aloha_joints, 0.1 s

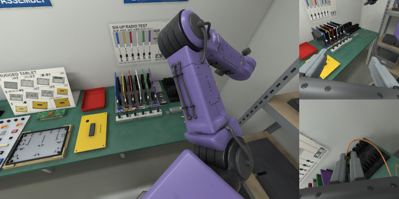R joints 133 7 -83 120 -71 74 -100, 308 -722 1179, 65 -62 -44, -76 -45 -47, 11. L joints 149 108 41 127 -14 -76 128, 383 217 1187, 13 -95 -29, -98 -8 -18, 94. Torso joints 818. Base. Head -42 47. Camera 109 -54 1534, 50 -46 -73, -67 -74 0
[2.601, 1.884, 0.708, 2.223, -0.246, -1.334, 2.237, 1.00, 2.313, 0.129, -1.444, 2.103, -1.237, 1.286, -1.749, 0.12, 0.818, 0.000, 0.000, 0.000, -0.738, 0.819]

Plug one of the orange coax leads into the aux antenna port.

[2.602, 1.883, 0.707, 2.222, -0.245, -1.334, 2.236, 1.00, 2.248, 0.155, -1.337, 2.099, -1.148, 1.303, -1.858, 0.00, 0.818, 0.000, 0.000, 0.000, -0.737, 0.820]
